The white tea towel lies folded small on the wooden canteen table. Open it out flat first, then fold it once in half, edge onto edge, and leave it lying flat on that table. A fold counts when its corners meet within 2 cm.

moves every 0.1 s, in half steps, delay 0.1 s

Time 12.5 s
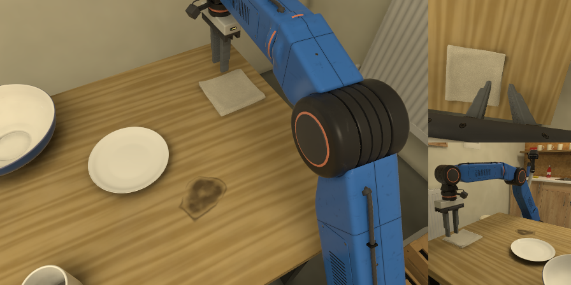C553 R501651432500600500453499588038

R504548500515502508500
R503538501
R503518501
hold
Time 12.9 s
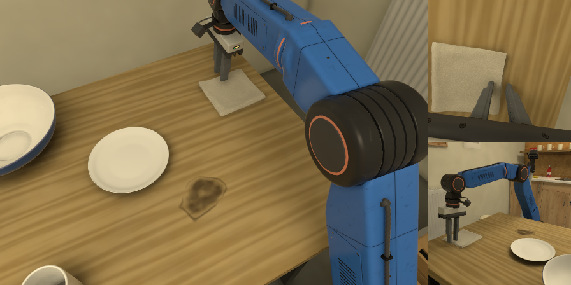C553 R502661433495599509454490588028

hold
hold
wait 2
R505500493500500500485
R509502486500500500472
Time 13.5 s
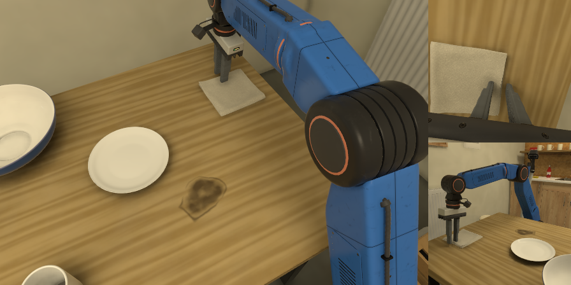C553 R502662432495599509454490588027

R507502487
R507502492
R504500495
R504504495
